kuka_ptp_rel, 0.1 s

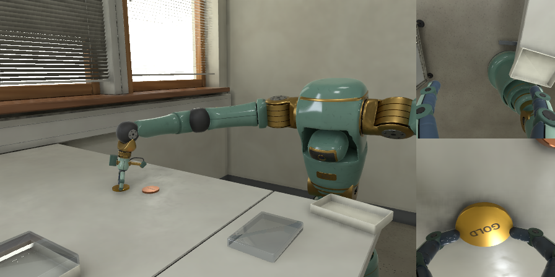R joints 90 62 -78 51 80 -78 -65, 490 -489 3, 16 -12 -98, 59 81 0, 43, tips 0 -28 86, 0 26 86. L joints 135 71 -91 108 -68 116 -47, 347 284 215, 0 0 -100, 0 -100 0, 83, tips 0 50 96, 0 -49 97. Torso joints 194. Camera 1035 255 331, -78 -59 -20, -60 80 -2

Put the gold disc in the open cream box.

R: PTP_REL {A1 0.32, A2 -1.20, A3 0.14, A4 -1.31, A5 0.94, A6 -2.85, A7 -0.27}
R: GRIP(28.6)
